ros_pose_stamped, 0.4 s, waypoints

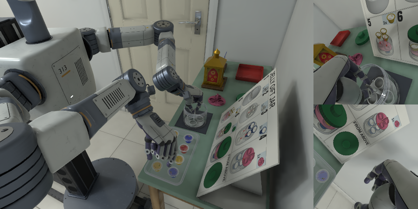R 471 -198 153, -8 -38 -92, 97 -22 0, 27, tips 15 17 124, 15 76 125, 6 44 75, -10 40 66, -21 40 60. L 549 127 75, 8 5 -100, -75 -65 -9, 0, tips 16 -38 124, 17 -60 125, 7 -45 63, -10 -43 56, -22 -42 51. Base. Camera 567 -510 602, -22 76 -61, 97 22 -8
right_pose: {position: {x: 0.4708, y: -0.1984, z: 0.1526}, orientation: {x: 0.767, y: 0.610, z: -0.154, w: 0.124}}
right_gripper: {position: 0.0275}
right_thumb: {thumb_x: 0.0152, thumb_y: 0.0175, thumb_z: 0.1245}
right_index: {index_x: 0.0149, index_y: 0.0764, index_z: 0.1252}
right_middle: {middle_x: 0.0061, middle_y: 0.0436, middle_z: 0.0745}
right_ring: {ring_x: -0.0100, ring_y: 0.0400, ring_z: 0.0658}
right_little: {little_x: -0.0213, little_y: 0.0396, little_z: 0.0596}
left_pose: {position: {x: 0.5489, y: 0.1270, z: 0.0755}, orientation: {x: -0.909, y: 0.415, z: -0.025, w: 0.040}}
left_gripper: {position: 0.0000}
left_thumb: {thumb_x: 0.0157, thumb_y: -0.0382, thumb_z: 0.1241}
left_index: {index_x: 0.0169, index_y: -0.0599, index_z: 0.1254}
left_middle: {middle_x: 0.0066, middle_y: -0.0448, middle_z: 0.0627}
left_ring: {ring_x: -0.0098, ring_y: -0.0427, ring_z: 0.0559}
left_little: {little_x: -0.0218, little_y: -0.0415, little_z: 0.0505}
base: {forward: 0.0000, left: 0.0000, turn_left: 0.000}

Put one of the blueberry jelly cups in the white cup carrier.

right_gripper: {position: 0.0273}
right_thumb: {thumb_x: 0.0152, thumb_y: 0.0182, thumb_z: 0.1244}
right_index: {index_x: 0.0144, index_y: 0.0765, index_z: 0.1251}
right_middle: {middle_x: 0.0060, middle_y: 0.0437, middle_z: 0.0740}
right_ring: {ring_x: -0.0101, ring_y: 0.0402, ring_z: 0.0664}
right_little: {little_x: -0.0210, little_y: 0.0396, little_z: 0.0593}
left_pose: {position: {x: 0.5491, y: 0.1269, z: 0.0757}, orientation: {x: -0.909, y: 0.415, z: -0.025, w: 0.040}}
left_gripper: {position: 0.0134}
left_thumb: {thumb_x: 0.0157, thumb_y: -0.0272, thumb_z: 0.1241}
left_index: {index_x: 0.0157, index_y: -0.0663, index_z: 0.1255}
left_middle: {middle_x: 0.0066, middle_y: -0.0443, middle_z: 0.0716}
left_ring: {ring_x: -0.0097, ring_y: -0.0407, ring_z: 0.0609}
left_little: {little_x: -0.0210, little_y: -0.0392, little_z: 0.0584}
